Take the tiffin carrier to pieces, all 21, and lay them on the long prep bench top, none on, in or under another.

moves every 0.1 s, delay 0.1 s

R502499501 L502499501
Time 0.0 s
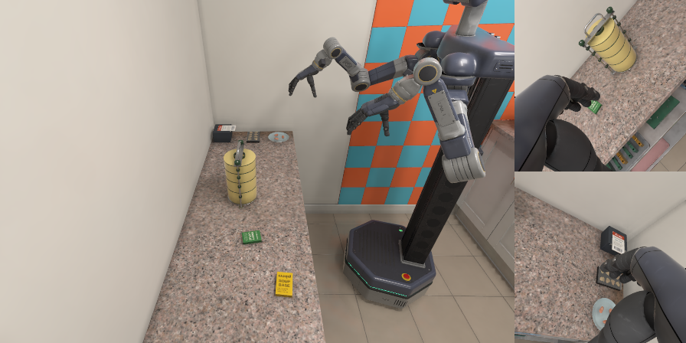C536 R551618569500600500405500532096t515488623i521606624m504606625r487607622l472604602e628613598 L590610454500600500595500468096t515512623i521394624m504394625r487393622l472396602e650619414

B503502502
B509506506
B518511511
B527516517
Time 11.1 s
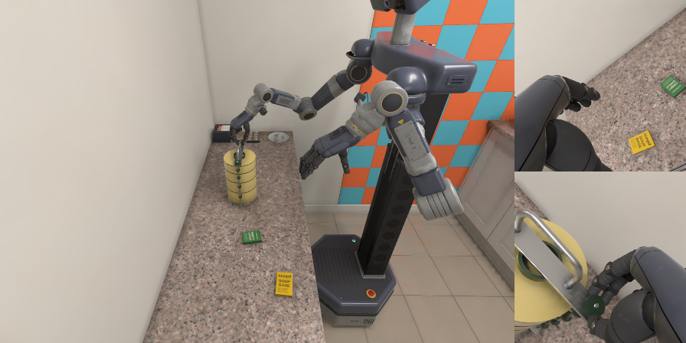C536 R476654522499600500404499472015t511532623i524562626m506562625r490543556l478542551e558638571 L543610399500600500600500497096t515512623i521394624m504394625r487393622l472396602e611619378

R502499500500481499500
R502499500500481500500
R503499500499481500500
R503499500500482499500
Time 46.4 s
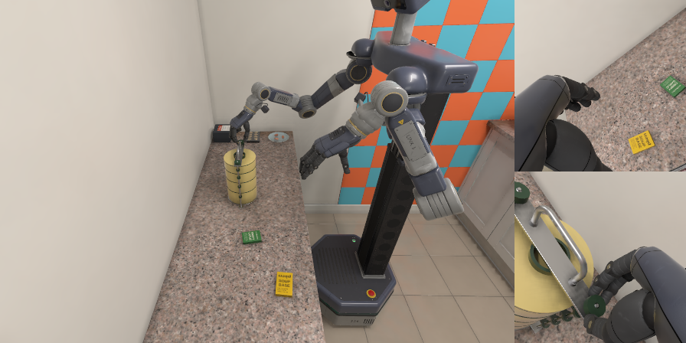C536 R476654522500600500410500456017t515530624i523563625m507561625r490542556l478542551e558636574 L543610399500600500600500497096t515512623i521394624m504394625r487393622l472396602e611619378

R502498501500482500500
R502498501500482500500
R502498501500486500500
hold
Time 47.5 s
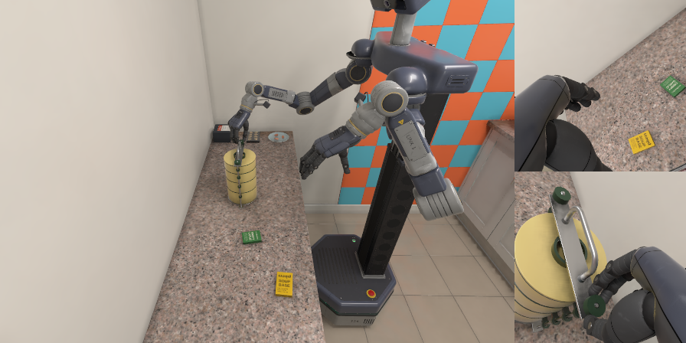C536 R476654523500600500430500429020t515529624i524565626m507563626r490542556l478542551e556633576 L543610399500600500600500497096t515512623i521394624m504394625r487393622l472396602e611619378

Rt500494500i500506500m500508500r500499502l500499502
Ri500504500r499499504l501498503
Rl501498505
Rm500501500r500499506l500500504
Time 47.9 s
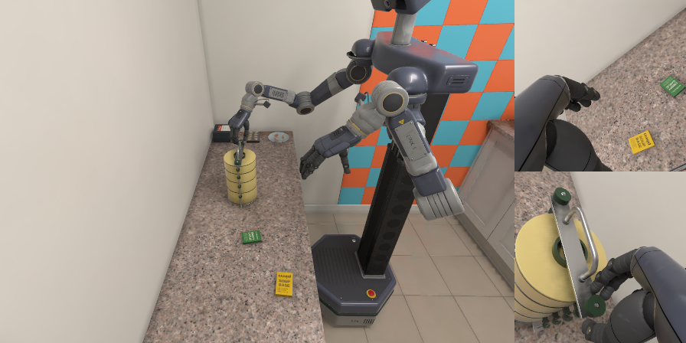C536 R477654523500600500430500429033t515523624i523571626m507571626r490541559l479540554e555633576 L543610399500600500600500497096t515512623i521394624m504394625r487393622l472396602e611619378

Rl500500502
R501500501500504500500r500500504l500500502
R501501501500512500500r500500502
R501502500500523500500r500500502l500500502
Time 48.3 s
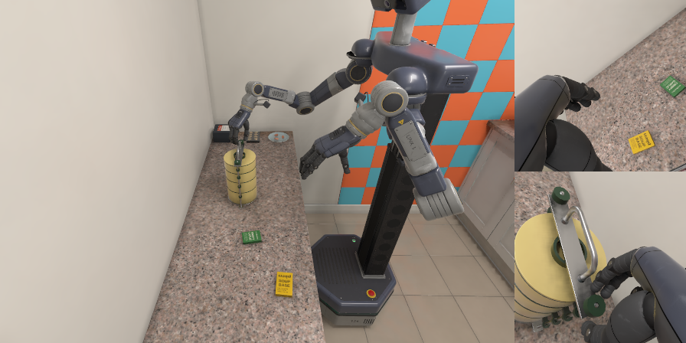C536 R476654523500600500428500431034t515522624i523571626m507572626r490540564l479540557e556633576 L543610399500600500600500497096t515512623i521394624m504394625r487393622l472396602e611619378

R501501500500533500500
R501499501500537501500
R501499501500537501500l500499501
R501499500500537500500e494499485
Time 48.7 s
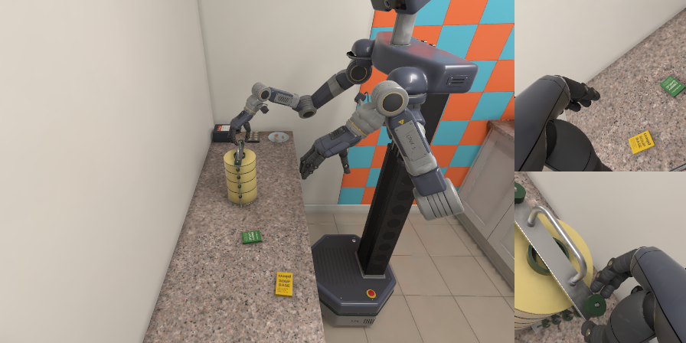C536 R476654523500600500403500476034t515522624i523571626m507572626r490540566l478540559e558638571 L543610399500600500600500497096t515512623i521394624m504394625r487393622l472396602e611619378

R501499500500536500500e490496483
R501499501500535500500e488495481
R501499501500533500500e487493479
R501499501501532500500e487491478
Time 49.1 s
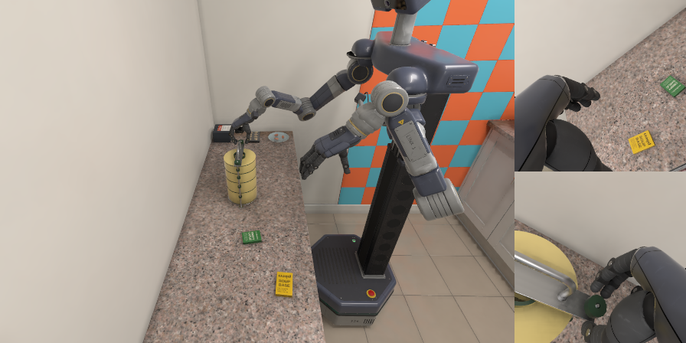C536 R476654522500600499405500530034t515522624i523571626m507572626r490540566l478539560e553636563 L543610399500600500600500497096t515512623i521394624m504394625r487393622l472396602e611619378

R501499500500531500500e487489477
R501499500500530500500
R501500501500528500500
R502500502500527499500
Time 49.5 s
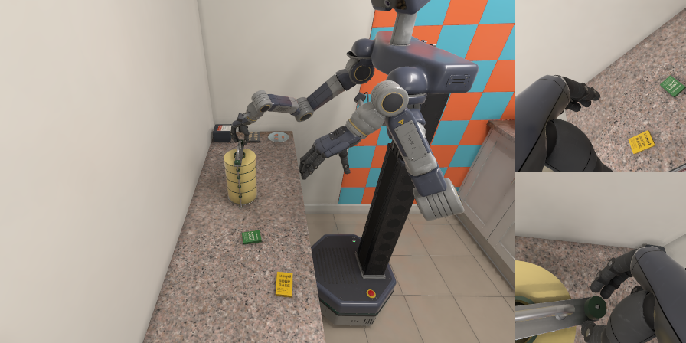C536 R476654522499600500425500566034t515522624i523571626m507572626r490540566l478539560e549632556 L543610399500600500600500497096t515512623i521394624m504394625r487393622l472396602e611619378

R502499502500526500500
R501499501500519500500
hold
hold
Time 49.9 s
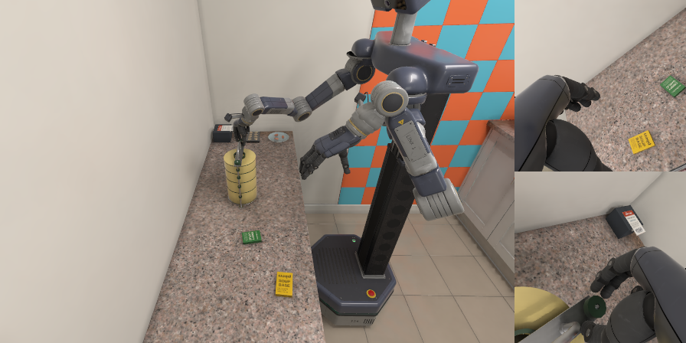C536 R476654522500600500454500589034t515522624i523571626m507572626r490540566l478539560e546628547 L543610399500600500600500497096t515512623i521394624m504394625r487393622l472396602e611619378

R502500501t500501500i500498500m500498500
Rt500505500i500494500m500494500
hold
Rt500505500i500494500m500494500
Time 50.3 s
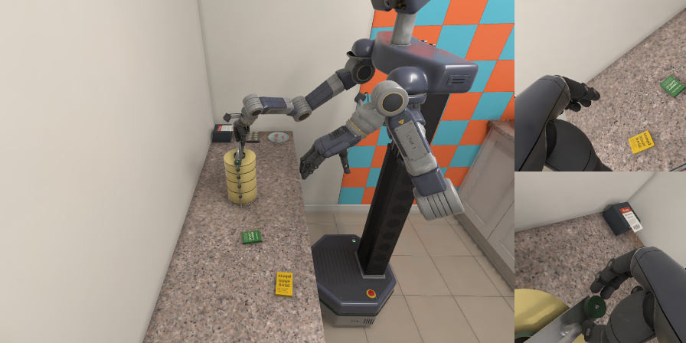C536 R477654522500600500455500589028t515525624i523567626m507568626r490540566l478539560e546628547 L543610399500600500600500497096t515512623i521394624m504394625r487393622l472396602e611619378

Rt500504500i500494500m500494500
Rt500504500i500494500m500494500
Rt500499500i500498499m500497499
R501499501500495500500t501507498i500496498m499497498r500500499l501500499
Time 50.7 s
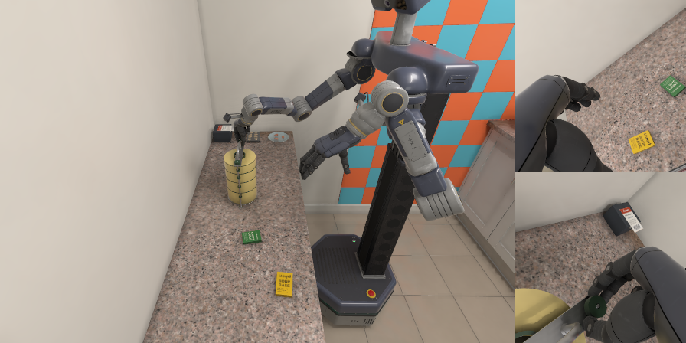C536 R477654522500600500455500589020t515527625i524563626m507563626r490540566l478539560e546628547 L543610399500600500600500497096t515512623i521394624m504394625r487393622l472396602e611619378

R501499501500487500500t502514496i499494498m499494497r500500497l501500497
R502499501500483500500t502519494i499491497m499493496
R502499502500482501500m500493497r500500497l501500497
R501499502500481501500t500517495i498490497m500493497r500500497l501500497
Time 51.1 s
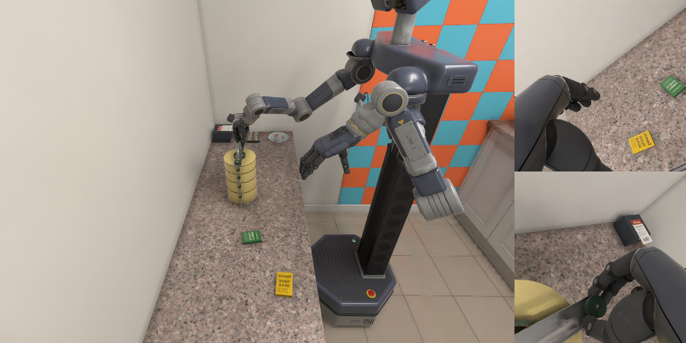C536 R477654522500600500438500579017t516529624i524562626m506561625r490540563l479539557e548631552 L543610399500600500600500497096t515512623i521394624m504394625r487393622l472396602e611619378

R501499501500481500500r500500497e505505517
R501498501500481500500t499512497i499493498m500495498r500500497l500500498
R501498502500481500500r500500497l500500498
R501498501499481500500l500501498
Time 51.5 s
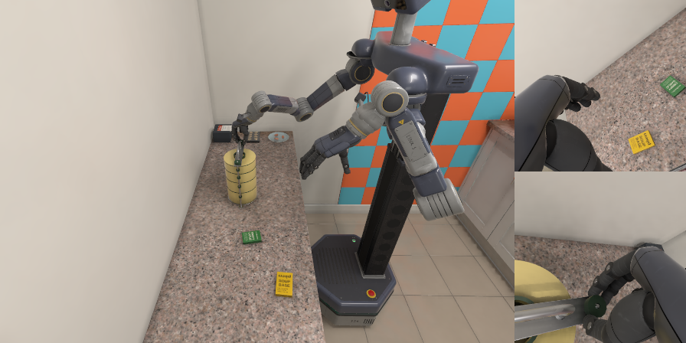C536 R477654522500600500420500560018t515529624i524562626m506561625r491540560l480539554e550633557 L543610399500600500600500497096t515512623i521394624m504394625r487393622l472396602e611619378

R501498501499481500500r500501498
R501498501500481500500l500501499
R501498501500482501500r499501499l500501499
R501498501499482501500r499501499
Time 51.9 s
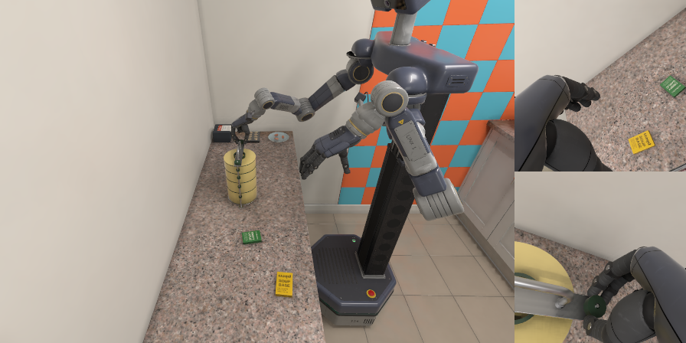C536 R476654522500600500405500531018t515529624i524562626m506562625r491540558l479540552e554636564 L543610399500600500600500497096t515512623i521394624m504394625r487393622l472396602e611619378

R501498501499481500500l500501499
R501498501500481500500
R501498501500481500500i498493498m500495499r500501499e503499512
R501498501500481500500e503498512
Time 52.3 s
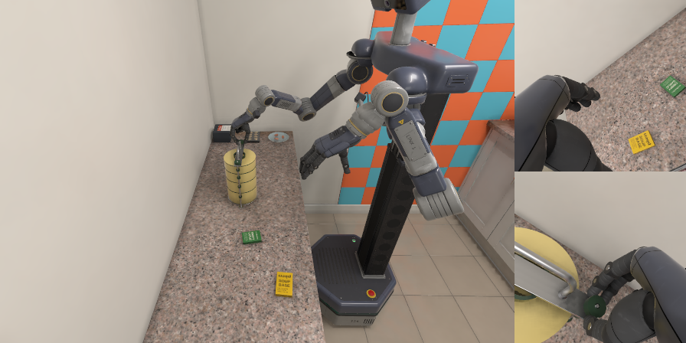C536 R476654522500600500400500502018t515529624i524562626m506562625r490541557l479541551e556637569 L543610399500600500600500497096t515512623i521394624m504394625r487393622l472396602e611619378

R501498502500482500500e503498510
R501498502499482500500e502498509
R501498502499481500500t500513497i499492498m500495498r500501499
R501498501500481500500t500515496i499491497m500494497
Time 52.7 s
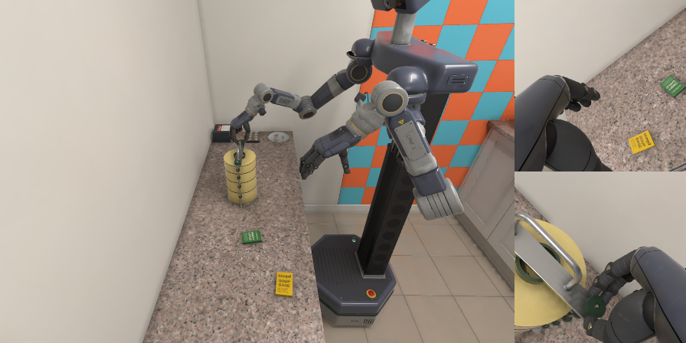C536 R476654522500600500404500474018t515529624i524562626m506561626r490542556l479541551e558636573 L543610399500600500600500497096t515512623i521394624m504394625r487393622l472396602e611619378

R502499501500481500500t501516495i499490497
R502499501499481500500t500515496i498491497l500501500
R502498501499481500500t500512497i498492498m499496498
R502498501500482500500
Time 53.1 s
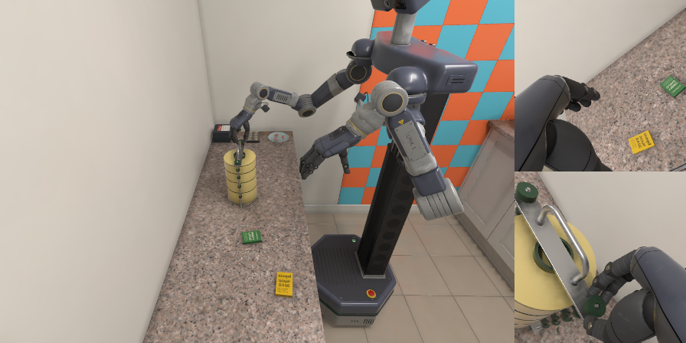C536 R476654522500600500416500447017t515529624i524562626m507562625r490543556l478542551e557635575 L543610399500600500600500497096t515512623i521394624m504394625r487393622l472396602e611619378

R502498501500482501500m500495498
R502498501500486501500
R502498501500494500500
hold
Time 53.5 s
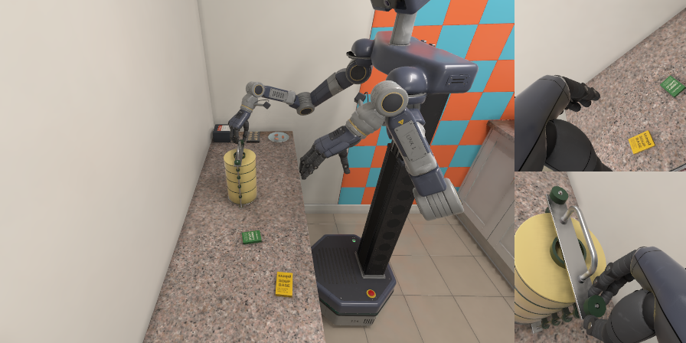C536 R476654522500600500430500429018t515529624i523562626m507562626r490543556l478542551e556633576 L543610399500600500600500497096t515512623i521394624m504394625r487393622l472396602e611619378

hold
Rt500508498i499494498m500497499
Rt500502500i500498500m500499500
Rt500499500i500501500m500501500
Rt500498500i500502500m500502500
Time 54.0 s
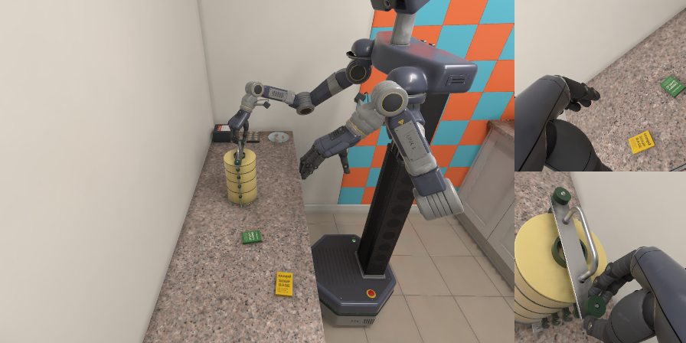C536 R476654522500600500430500429020t515528625i524563627m507563626r490543556l478542551e556633576 L543610399500600500600500497096t515512623i521394624m504394625r487393622l472396602e611619378

Rt500497499i500503499m500503499
Rt500496500i500505500m500505500r500500501
R501500501t500495500i500508499m500508499r500497503l500499501
Ri500506500m500506500r500498506l501498505
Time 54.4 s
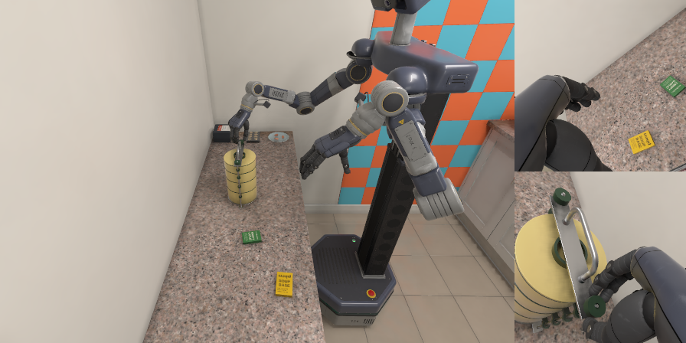C536 R477653522500600500430500429028t515525624i524568626m507567626r490542556l478542551e556633576 L543610399500600500600500497096t515512623i521394624m504394625r487393622l472396602e611619378

Rr500499504l500498504
Ri500500499r500500506l501498506
R501500501500501500500i500499500
R501501501500508500500r500500504l500499504
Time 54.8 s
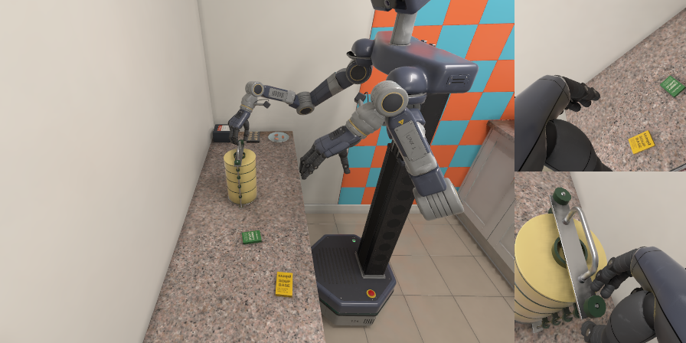C536 R476654522500600500430500429035t515522624i524572625m507572625r490540563l479539557e556633576 L543610399500600500600500497096t515512623i521394624m504394625r487393622l472396602e611619378

R501502501500517500500l500500502
R502501501500528500500
R502500501500536500500e504507494
R501500501500538500500
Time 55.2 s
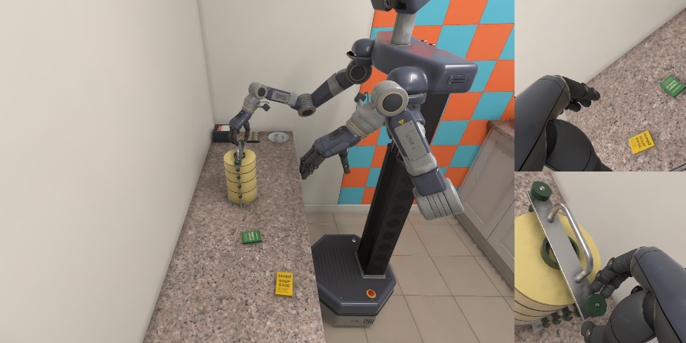C536 R477654523501600500410500455035t515522624i524571626m507572625r490540566l479539559e558636574 L543610399500600500600500497096t515512623i521394624m504394625r487393622l472396602e611619378

R501500500500537500500
R501499500500536500500
R501499501500536500500
R501499501501534500500
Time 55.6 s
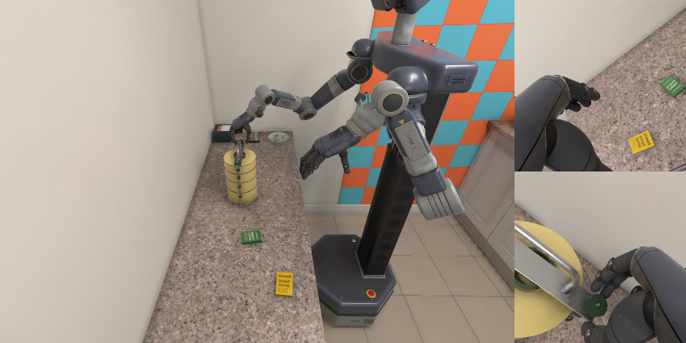C536 R477655522500600499400500504035t515522624i524571626m507572625r490540566l479539559e557637569 L543610399500600500600500497096t515512623i521394624m504394625r487393622l472396602e611619378

R501499500501533500500
R501499501500532500500e486489480
R501499501500530500500
R501499501500529500500
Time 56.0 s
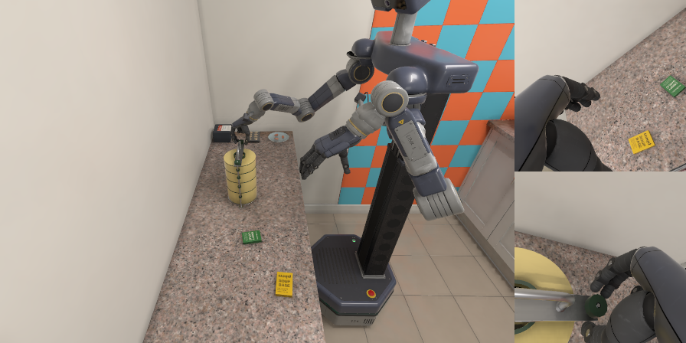C536 R477654522500600500418500557035t515522624i524571626m507572625r490540566l479539559e550633557 L543610399500600500600500497096t515512623i521394624m504394625r487393622l472396602e611619378

R501499501500528500500
R501499501500527500500
R502500501500523500500
R502500501501513500500
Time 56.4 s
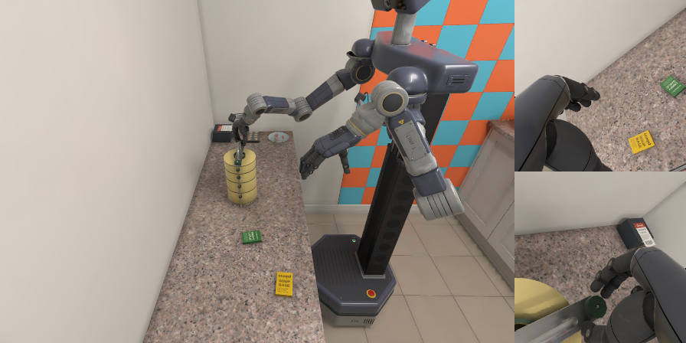C536 R476654522500600499449500586035t515522624i524571626m507572625r490540566l479539559e546628548 L543610399500600500600500497096t515512623i521394624m504394625r487393622l472396602e611619378

R501499501
hold
Rt500505500i500493500m500495500
hold
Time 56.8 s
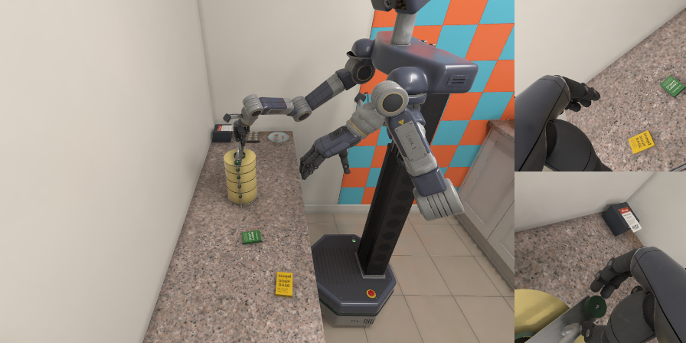C536 R477654522500600500455500590035t515522624i524571626m507572625r490540566l479539559e546627547 L543610399500600500600500497096t515512623i521394624m504394625r487393622l472396602e611619378

Rt500505500i500493500m500494500
Rt500504500i500493500m500494500
Rt500504500i500493500m500494500
Rt500499500i500498499m500494500
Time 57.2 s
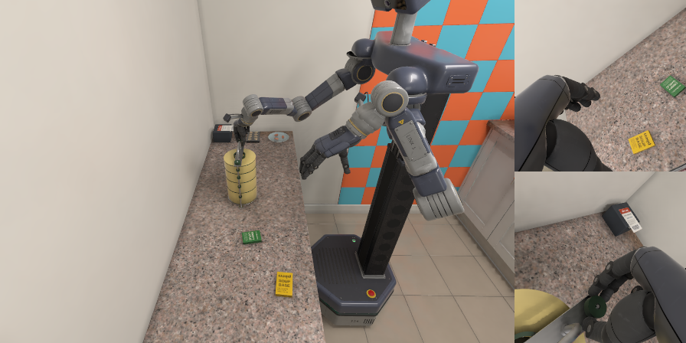C536 R477654522500600500455500589021t515527624i524563626m507564626r490540566l479539559e546627547 L543610399500600500600500497096t515512623i521394624m504394625r487393622l472396602e611619378

R501500501499498500500t500502500i499496499m500499500
R501500501499491500500t501509498i499494498m499497498r500500499l500500499
R502499500500484500500t502516496i499491498m499495497r500500497l500500497
R502499500500482500500t501514496l501500497
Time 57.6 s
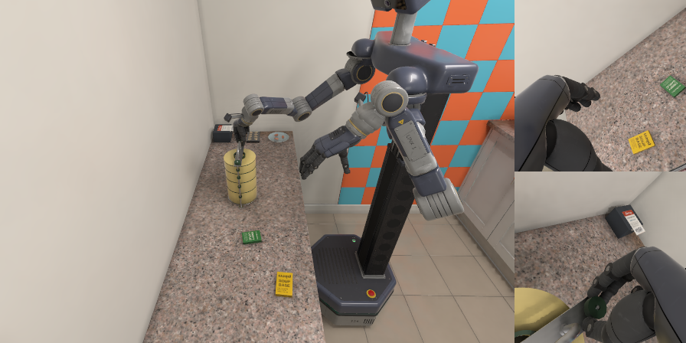C536 R476654522500600500447500585019t515528625i524561626m506562625r490541565l479539559e547630550 L543610399500600500600500497096t515512623i521394624m504394625r487393622l472396602e611619378

R501499501500481500500m500494498r500500497e505506516
R501499501500481500500i498490497r500500497l501501498e505506517
R501499501500481500500i498491497l500500498e506506515
R502499501499481500500r500500497l500500498e507506514
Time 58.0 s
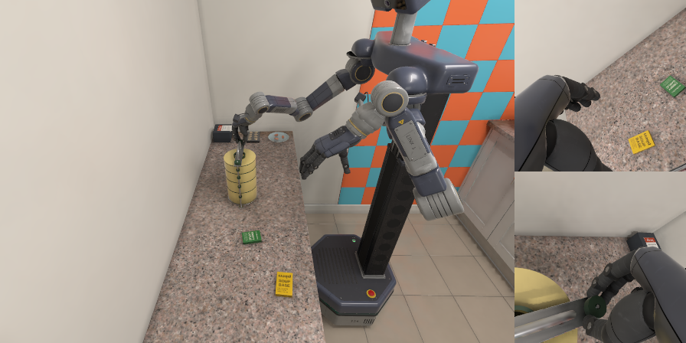C536 R476654522500600500425500566017t515529624i525561626m506562625r490541561l479540556e549633556 L543610399500600500600500497096t515512623i521394624m504394625r487393622l472396602e611619378

R502499501499481500500l500500498e507506514
R502499501500481500500r500501497l500501498e507506513
R502499501500482501500t500514496i498490497m500494497l500501498e506505513
R502499501499482500500t500516496m500493497
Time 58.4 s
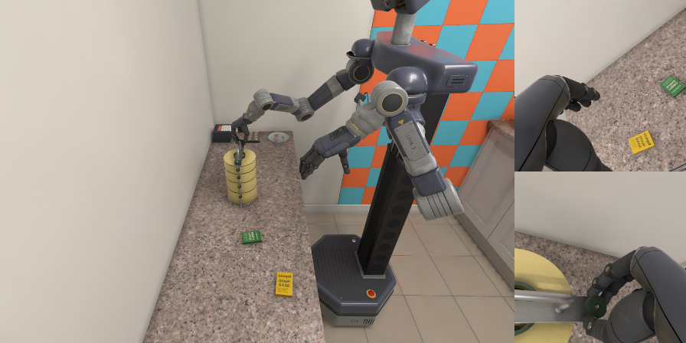C536 R476654522500600500409500541017t515529624i524561626m506562625r490541558l479540553e553635563 L543610399500600500600500497096t515512623i521394624m504394625r487393622l472396602e611619378

R501498501499481500500t500518495i498488496m500492497r499501498l500501499
R501498501500481500500l500501499
R502498501500481500500t501515496i498490497m500493497
R502498502500481500500t501513496i497491497r500501499l500501499
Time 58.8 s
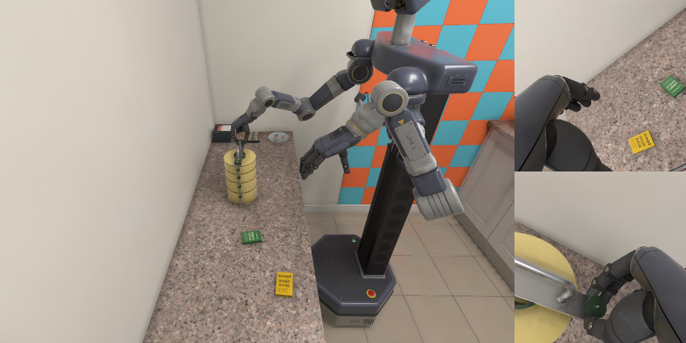C536 R476654522500600500401500513017t514529624i525560626m507562626r490542556l478541551e556637568 L543610399500600500600500497096t515512623i521394624m504394625r487393622l472396602e611619378

R502499502499482500500t501514496i497490497
R502499502499482500500t501516495i497489496m499492496
R502498502500481500500t501517495i498488496
R502498502500481500500
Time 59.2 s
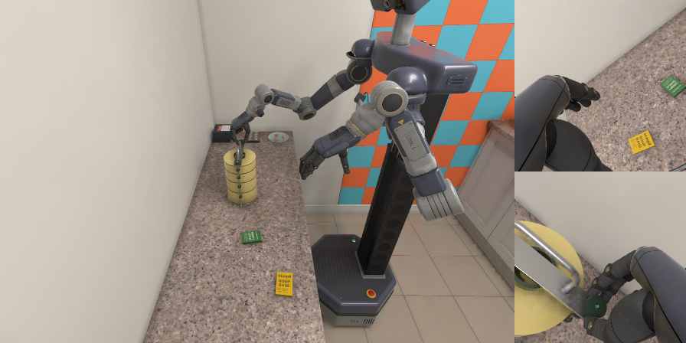C536 R476654522500600500401500484017t515529624i524561626m506562625r490543556l478542551e557637571 L543610399500600500600500497096t515512623i521394624m504394625r487393622l472396602e611619378

R502498502500482500500m500491497
R502498502500482500500e499494509
R502498502499481500500
R502498502499481500500
